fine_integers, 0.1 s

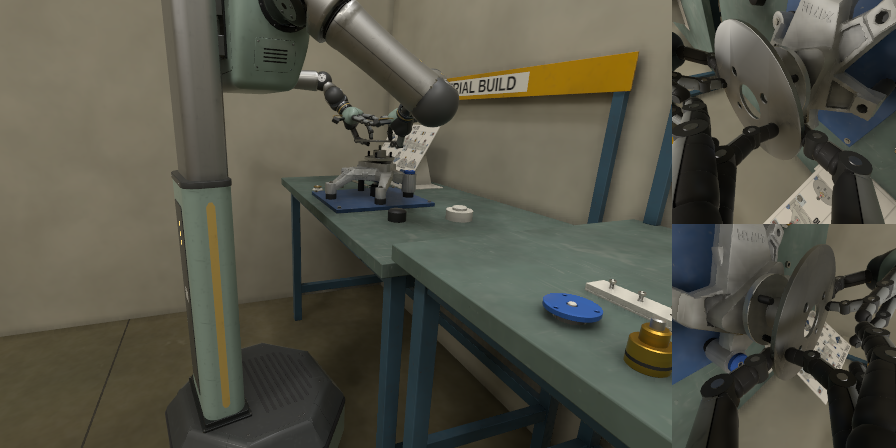R 543 70 1005, 27 78 -57, 0 59 81, 6, tips 0 -15 145, 23 78 145, 0 8 145, -23 78 145. L 545 218 1000, 26 -70 -66, 0 69 -73, 15, tips 0 19 145, 23 -85 143, 0 -13 145, -23 -78 145. Base. Camera -280 -1019 1088, 47 84 -28, 88 -48 1
54279,6991,100497,1775,25853,13076,577,0,-1523,14496,2303,7753,14470,0,824,14487,-2303,7786,14483,54464,21759,100050,-1485,26593,-11446,1454,0,1938,14493,2303,-8451,14281,0,-1286,14518,-2303,-7812,14513,0,0,0

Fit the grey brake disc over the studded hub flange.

54207,6809,98791,1721,25900,12971,0,0,71,13704,2303,7760,14463,0,-571,13888,-2303,7794,14476,54398,21593,98324,-1449,26700,-11150,21,0,479,13897,2303,-8830,13982,0,524,13736,-2303,-7803,14519,6,-5,3
